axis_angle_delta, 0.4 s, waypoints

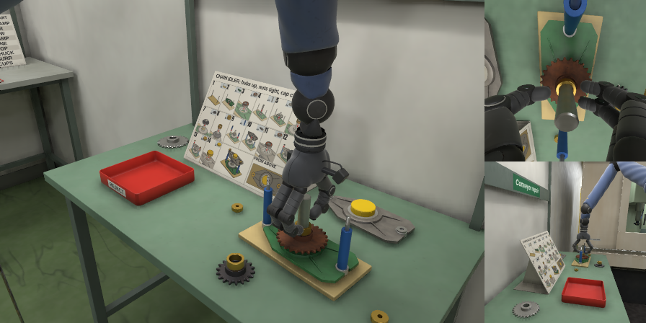R 229 -794 78, 0 1 -100, -74 68 0, 46, tips 0 -35 159, 15 34 160, -15 33 160. Base. Camera -477 -731 562, 90 8 -44, 9 -100 0

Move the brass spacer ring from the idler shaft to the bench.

position: -0.1 0.0 -1.1; rotation: -0.94 -0.34 -0.07 0.3; gripper: 4.6; thumb: 0.0 0.0 0.0; index: 0.0 0.0 0.0; middle: 0.0 0.0 0.0
base: 0.0 0.0 0.0
